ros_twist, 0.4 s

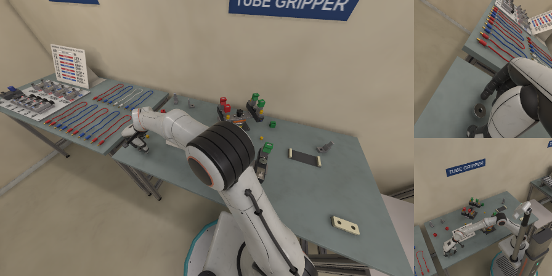R 301 707 22, 0 0 -100, 11 99 0, 39, tips 22 24 177, 21 106 178, 9 62 106, -14 57 94, -31 55 85. Base. Camera 13 188 643, 61 24 -76, 38 -93 0

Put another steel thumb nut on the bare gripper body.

twist: {linear: {x: 0.000, y: 0.000, z: 0.000}, angular: {x: 0.00, y: 0.00, z: 0.00}}
gripper: {position: 0.031}
thumb: {thumb_x: 0.000, thumb_y: 0.010, thumb_z: 0.000}
index: {index_x: 0.000, index_y: -0.015, index_z: 0.000}
middle: {middle_x: 0.000, middle_y: -0.001, middle_z: -0.002}
ring: {ring_x: -0.002, ring_y: -0.001, ring_z: 0.001}
little: {little_x: 0.002, little_y: 0.000, little_z: 0.000}
cmd_vel: {linear: {x: 0.000, y: 0.000}, angular: {z: 0.000}}
